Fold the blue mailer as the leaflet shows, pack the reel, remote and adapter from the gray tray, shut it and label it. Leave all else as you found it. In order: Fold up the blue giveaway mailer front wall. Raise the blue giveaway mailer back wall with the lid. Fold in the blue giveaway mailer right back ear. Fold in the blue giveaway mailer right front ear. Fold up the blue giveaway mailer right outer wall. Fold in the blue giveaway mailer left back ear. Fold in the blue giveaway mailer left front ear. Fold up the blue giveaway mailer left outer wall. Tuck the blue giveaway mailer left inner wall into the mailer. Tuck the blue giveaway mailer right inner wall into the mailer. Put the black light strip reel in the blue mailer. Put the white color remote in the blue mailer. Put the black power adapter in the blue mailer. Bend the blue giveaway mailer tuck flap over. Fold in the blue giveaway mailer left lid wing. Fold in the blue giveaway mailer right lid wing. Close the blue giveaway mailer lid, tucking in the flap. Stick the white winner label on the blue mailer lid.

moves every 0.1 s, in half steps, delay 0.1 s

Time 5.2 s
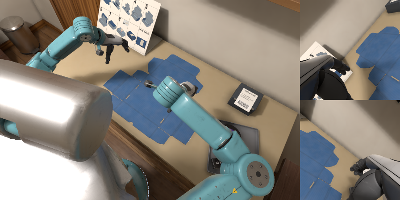C560 R529651335500600500575500566096t515488623i521606624m504606625e559618265 L462659401500600500425500434096t515512623i521394624m504394625e383650377

hold
B496501502
B486504508
B472507515
B459510522
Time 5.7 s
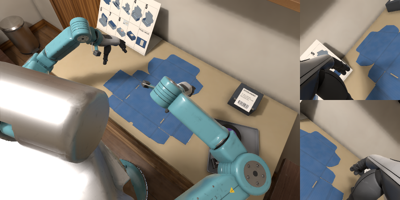C560 R523652334499600500574501568096t515488623i521606624m504606625e553618265 L453660399500600500426500432096t515512623i521394624m504394625e374650373

B450513527
B445514530
B443514530
B445514529
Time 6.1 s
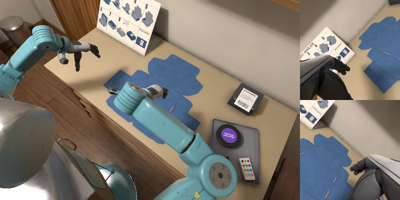C560 R494651330500600500567500574096t515488623i521606624m504606625e531618263 L419659388500600500433500426096t515512623i521394624m504394625e343650355

B451513527
B460510522
B472507516
B485504508
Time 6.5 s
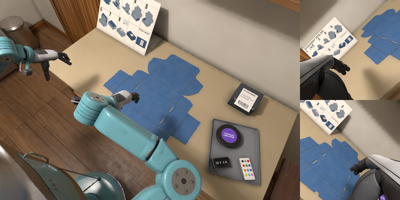C560 R472651324500600500562500578096t515488623i521606624m504606625e514618261 L393659377501600500438501422096t515512623i521394624m504394625e320650340

hold
hold
hold
hold
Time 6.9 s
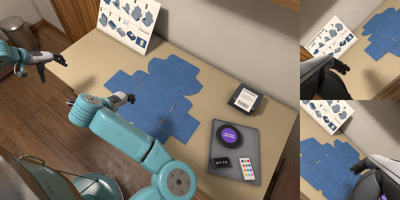C560 R472651324500600500562500579096t515488623i521606624m504606625e513618260 L393659377500600500438500421096t515512623i521394624m504394625e319650339

hold
hold
hold
E491496
E467486
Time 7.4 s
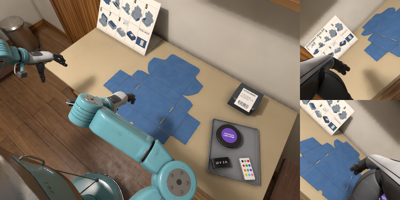C560 R471651324500600500562500579096t515488623i521606624m504606625e513618260 L392659377500600500438500421096t515512623i521394624m504394625e319650339

E435472
E409460
E401457
E415463
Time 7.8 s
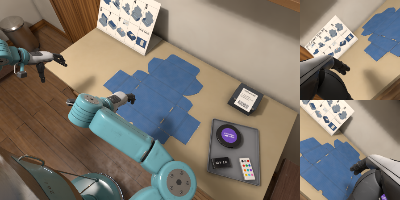C560 R471651324500600500562500579096t515488623i521606624m504606625e513618260 L392659377500600500438500421096t515512623i521394624m504394625e319650339

E445476
hold
hold
hold
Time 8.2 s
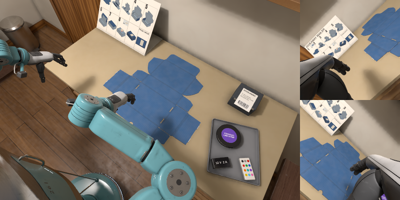C560 R471651324500600500562500579096t515488623i521606624m504606625e513618260 L392659377500600500438500421096t515512623i521394624m504394625e319650339

hold
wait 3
R498502501500500503500
R494504502499500506500
R488508504500500513500
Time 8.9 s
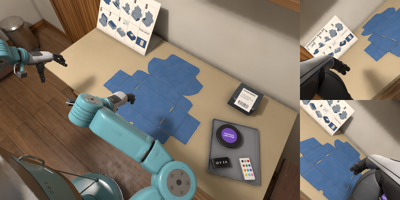C560 R471652324498600500562501579096t515488623i521606624m504606625e513619260 L392659377500600500438500421096t515512623i521394624m504394625e319650339

R481512505501500520500e503508495
R475516507498500527500e505510493
R469516512499500534500e504514492
R462516513501502543500e504522489
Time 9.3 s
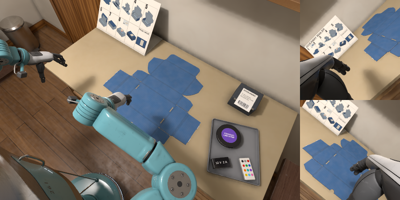C560 R465655326479598499560514579096t515488623i521606624m504606625e514621259 L392659377500600500438500421096t515512623i521394624m504394625e319650339

R456512515501504550500e504524486
R452508517501506556500e504528486
R451498521501510563500e505530483
R452488523500514571500e505534481
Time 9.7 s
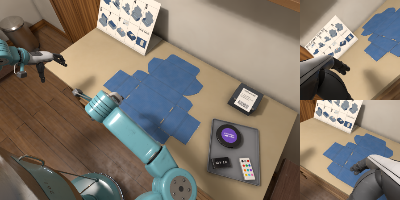C560 R453655330442582501554537576096t515488623i521606624m504606625e514627256 L392659377500600500438500421096t515512623i521394624m504394625e319650339

R457474529501518578500e505536478
R467462536503522584500e504538473
R486450544504528589500e505538471
R510438551502536593500e504540469
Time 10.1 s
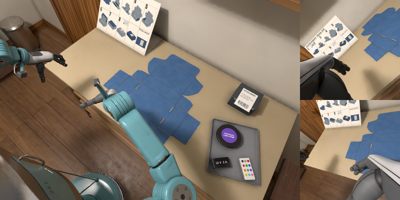C560 R445646338407535514534563569096t515488623i521606624m504606625e515634252 L392659377500600500438500421096t515512623i521394624m504394625e319650339

R539432556502542598500e502542468
R574430561501548601500e500542464
R613438561503554603500e499542463
R652452556503562603500e499542460
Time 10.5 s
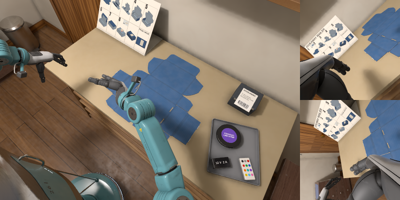C560 R464627353424459550500577563096t515488623i521606624m504606625e515643245 L392659377500600500438500421096t515512623i521394624m504394625e319650339

R689474544501568604500e498542458
R720502527502572606500e496540457
R735526503505576603500e494536461
R714528483510574597500e492528473
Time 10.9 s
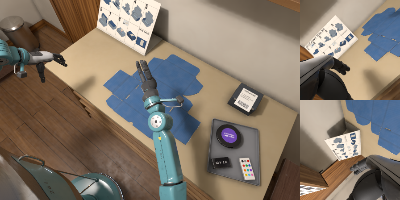C560 R507626359492429570480570569096t515488623i521606624m504606625e514651236 L392659377500600500438500421096t515512623i521394624m504394625e319650339

R661504477519564592500e488518497
R608482478524554588500e482512519
R576488480524548585500e479510532
R558508477519544585500e479510535
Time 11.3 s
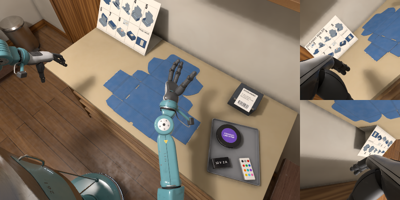C560 R539627352569443544476539589096t515488623i521606624m504606625e511654238 L392659377500600500438500421096t515512623i521394624m504394625e319650339

R544530475513542584500e479508535
R534548473510540587500e476506534
R548552464518544596500e476502540
R572550458531548603500e475498543
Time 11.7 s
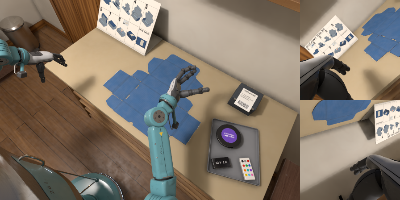C560 R549637345598490518484519597096t515488623i521606624m504606625e507656245 L392659377500600500438500421096t515512623i521394624m504394625e319650339

R579548458540550601500e478492543
R561554461540550596500e480490539
R538560467537546591500
R516564475533542583500
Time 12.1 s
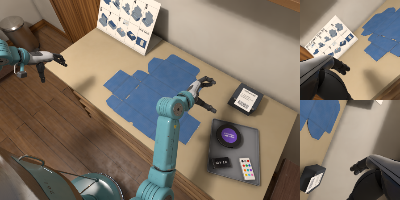C560 R561652336581558491517491598096t515488623i521606624m504606625e502654253 L392659377500600500438500421096t515512623i521394624m504394625e319650339

R498564481528538577500
R484560487524534573500
R477552493521530565500
R472544497518526558500
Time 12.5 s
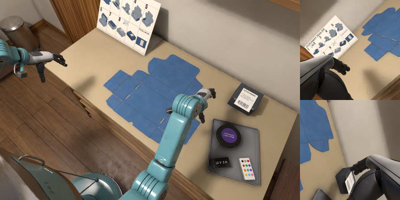C560 R557666333537592490547491588096t515488623i521606624m504606625e499653258 L392659377500600500438500421096t515512623i521394624m504394625e319650339

R470536501513522551500
R471528502508518542500
R474522503506514533500
R480516501506510523500
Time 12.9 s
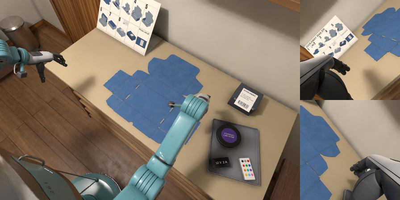C560 R550673333504600494560502580096t515488623i521606624m504606625e497652261 L392659377500600500438500421096t515512623i521394624m504394625e319650339

R486510501504506515500
R493506501501502507500
R500502500500500503500
hold
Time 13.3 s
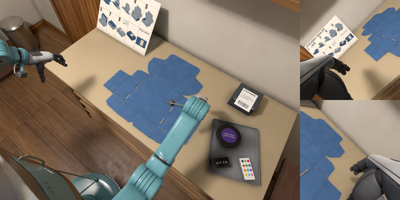C560 R547674334496600496562506578096t515488623i521606624m504606625e496652262 L392659377500600500438500421096t515512623i521394624m504394625e319650339

hold
R500500500
R500518500 L523512510
R501554502e505518478 L565532527498500501500
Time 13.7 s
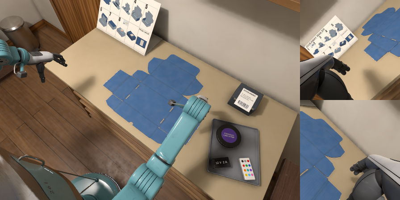C560 R547675333497600496562505578096t515488623i521606624m504606625e496652262 L394660377500600500438500421096t515512623i521394624m504394625e320651340

R501582502e514524466 L595548539
R503590500e513524464 L606552543498500501500
R499568498502500499500e507516474 L605552542
R499532498e504508486 L605552542500500500500
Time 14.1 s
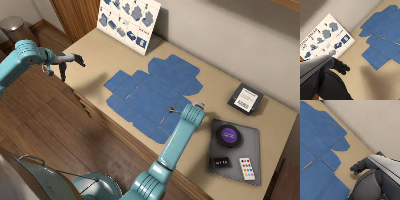C560 R548692334497600496562505578096t515488623i521606624m504606625e499656255 L418672387499600498438498421096t515512623i521394624m504394625e340656346

L606552541500500500500
L609552541498500501500
L610554543
L609556541500500500500
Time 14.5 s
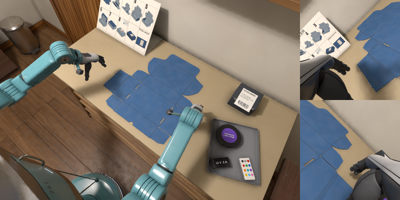C560 R548693334497600496562505578096t515488623i521606624m504606625e499657255 L438682395497600496438495421096t515512623i521394624m504394625e362657348

L608556542
L606554543500500500500
L580542533
L538520516
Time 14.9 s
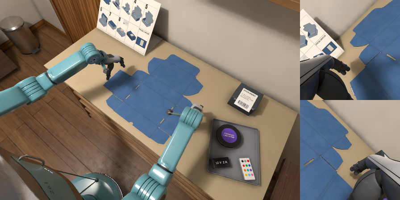C560 R548693334497600496562505578096t515488623i521606624m504606625e499657255 L458692403496600495438494422096t515512623i521394624m504394625e384651347

L508506504
hold
hold
hold
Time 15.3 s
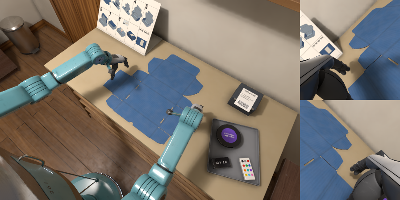C560 R548693334497600496562505578096t515488623i521606624m504606625e499657255 L460693404497600496438495421096t515512623i521394624m504394625e386651347

hold
R501500502 L500502503
hold
L503500500
hold
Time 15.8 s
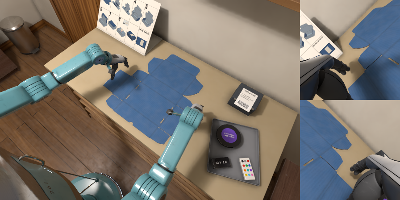C560 R548693334497600496562505578096t515488623i521606624m504606625e499656255 L459693404497600496438495421096t515512623i521394624m504394625e386651347

hold
R500502500 L499500498
R500510500e500510503 L499506498e507520492
R500520500e498524504 L499518498e514540486
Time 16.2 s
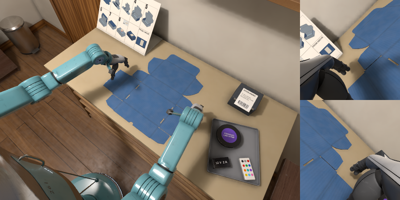C560 R548693334497600496562505578096t515488623i521606624m504606625e499657255 L459693404497600496438495421096t515512623i521394624m504394625e386652346

R502524499e498532504 L500524497e518546483
Re498520504 Le514532486
R500500500
hold
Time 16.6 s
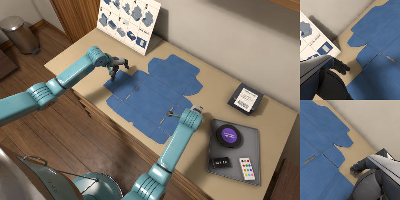C560 R548696334497600496562505578096t515488623i521606624m504606625e498661256 L460696404497600496438495421096t515512623i521394624m504394625e389659344

hold
hold
R503516500e506500495 L503514500
R503530500500500503500e509498493 L504528502
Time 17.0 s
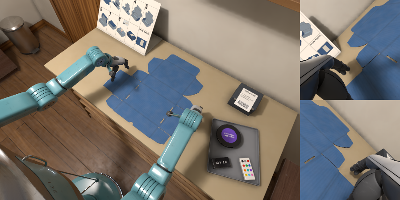C560 R548697334497600496562505579096t515488623i521606624m504606625e499661255 L460697404497600496438495421096t515512623i521394624m504394625e389659343

R502536499e505502491 L503536500
R499530496e500508490 L498532497500502500500
R488520484e500520474 L488520484
R479508473e504526461 L479508473
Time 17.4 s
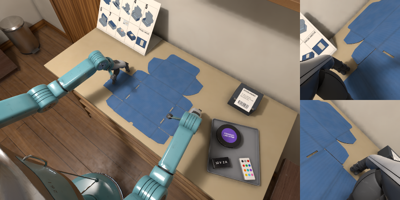C560 R547703333496600496562505578096t515488623i521606624m504607625e499663253 L459703403497600496438495422096t515512623i521394624m504393625e388661342

R473504466e501530456 L474504467
R473504466 L473504466
R472504468m500498501 L473504466
R474504467 L473504466m500502501
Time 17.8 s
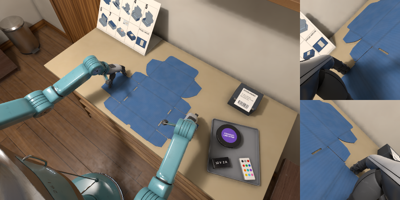C560 R542703326497600497562505578096t515488623i521606624m504608625e499669244 L454703396498600497438496422096t515512623i521394624m504392625e381668339

R473504466m500497501 L474504467m500503501
R473504466 L474502467e468516492
R474504467m500496500 L474502467
R476498470 L476498470m500503500
